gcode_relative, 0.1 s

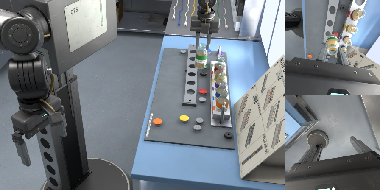R 394 -487 319, 0 0 -100, 0 -100 0, 110. L 443 341 244, 0 0 -100, 91 41 0, 31. Base. Camera 935 -886 915, -44 69 -58, 84 54 0

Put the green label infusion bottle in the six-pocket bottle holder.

T2 G91 G1 X0.4 Y22.9 Z2.4 A0.0 B0.0 C0.0 S22.4
